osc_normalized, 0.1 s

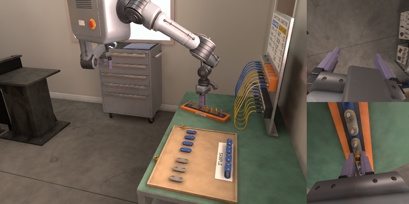R 433 -372 906, 0 0 -100, -100 -4 0, 18. L 361 501 1008, 0 0 -100, 0 -100 0, 94. Base. Camera -777 -1092 1539, 66 63 -41, 68 -73 -2

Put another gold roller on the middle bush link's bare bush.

[0.000, 0.001, -0.027, 0.000, 0.000, 0.000, 0.99, 0.000, 0.000, 0.000, 0.000, 0.000, 0.000, -1.00, 0.000, 0.000, 0.000]
